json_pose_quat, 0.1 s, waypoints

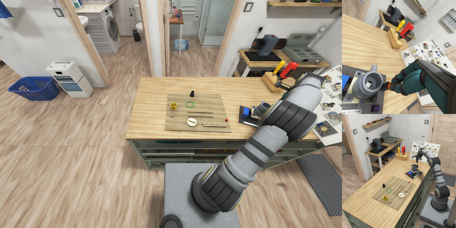R 459 -442 189, -1 5 -100, 60 -80 -4, 4, tips 13 29 105, 19 44 106, 6 49 105. Base. Head 0 53. Camera 14 158 675, 60 0 -80, 0 -100 0
{"arm": {"position": [0.459, -0.442, 0.189], "rotation": [0.022, -0.948, -0.317, -0.004], "gripper": 0.004, "thumb": [0.013, 0.029, 0.105], "index": [0.019, 0.044, 0.106], "middle": [0.006, 0.049, 0.105]}, "base": [0.000, 0.000, 0.000], "head": [-0.001, 0.924]}

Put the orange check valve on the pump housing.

{"arm": {"position": [0.466, -0.469, 0.149], "rotation": [0.020, -0.946, -0.324, -0.007], "gripper": 0.000, "thumb": [0.015, 0.037, 0.103], "index": [0.019, 0.043, 0.105], "middle": [0.005, 0.047, 0.105]}, "base": [0.000, 0.001, 0.000], "head": [0.001, 0.924]}
